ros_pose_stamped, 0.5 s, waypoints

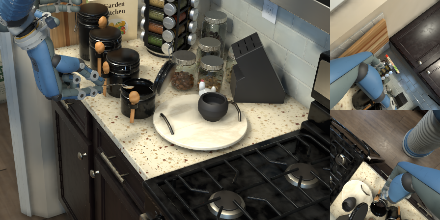R 658 -38 1085, 91 0 -42, -41 -24 -88, 0, tips 27 63 198, 30 85 200, 11 72 101, -19 69 90. L 702 308 1175, 74 -68 -1, -68 -73 -9, 154, tips 26 17 196, 37 -167 199, 7 -168 200, -22 -169 194. Camera 128 -1282 1891, 44 71 -55, 87 -50 5
right_pose: {position: {x: 0.6578, y: -0.0380, z: 1.0847}, orientation: {x: -0.664, y: 0.519, z: -0.423, w: 0.333}}
right_gripper: {position: 0.0000}
right_thumb: {thumb_x: 0.0267, thumb_y: 0.0630, thumb_z: 0.1978}
right_index: {index_x: 0.0303, index_y: 0.0850, index_z: 0.2004}
right_middle: {middle_x: 0.0109, middle_y: 0.0724, middle_z: 0.1007}
right_ring: {ring_x: -0.0193, ring_y: 0.0686, ring_z: 0.0899}
left_pose: {position: {x: 0.7019, y: 0.3082, z: 1.1747}, orientation: {x: 0.651, y: -0.288, z: 0.665, w: 0.226}}
left_gripper: {position: 0.1536}
left_thumb: {thumb_x: 0.0265, thumb_y: 0.0173, thumb_z: 0.1964}
left_index: {index_x: 0.0371, index_y: -0.1670, index_z: 0.1985}
left_middle: {middle_x: 0.0070, middle_y: -0.1676, middle_z: 0.1996}
left_ring: {ring_x: -0.0221, ring_y: -0.1687, ring_z: 0.1936}

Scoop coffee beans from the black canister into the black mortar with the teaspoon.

right_pose: {position: {x: 0.6846, y: -0.0136, z: 1.1179}, orientation: {x: -0.697, y: 0.609, z: -0.234, w: 0.298}}
right_gripper: {position: 0.0001}
right_thumb: {thumb_x: 0.0307, thumb_y: 0.0821, thumb_z: 0.1912}
right_index: {index_x: 0.0332, index_y: 0.0664, index_z: 0.1928}
right_middle: {middle_x: 0.0110, middle_y: 0.0724, middle_z: 0.1006}
right_ring: {ring_x: -0.0193, ring_y: 0.0686, ring_z: 0.0898}
left_pose: {position: {x: 0.7021, y: 0.3068, z: 1.1749}, orientation: {x: 0.651, y: -0.289, z: 0.665, w: 0.225}}
